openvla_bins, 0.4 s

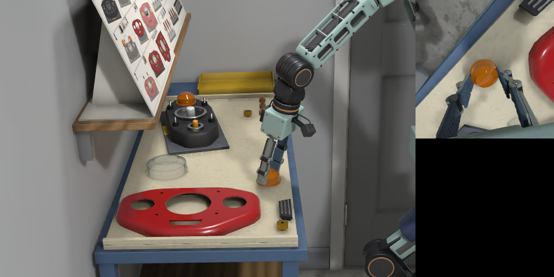R 153 81 1722, -16 84 52, -55 36 -75, 53. Base. Camera 809, -5 -92 -40

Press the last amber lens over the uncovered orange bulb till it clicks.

129 118 122 128 128 128 78 128 128 128
